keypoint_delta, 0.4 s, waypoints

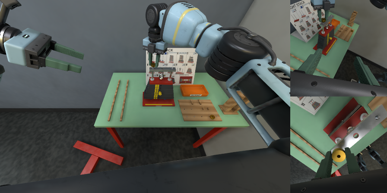R 47 283 489, 0 100 0, 85 0 -52, 29. L -212 156 285, 80 54 27, 31 1 -95, 74. Base. Head -7 49. Camera 588, 0 75 66, 100 0 0

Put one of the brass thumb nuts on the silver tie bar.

R499509501526501485476501515 L499502499503496501502497501 B500500500
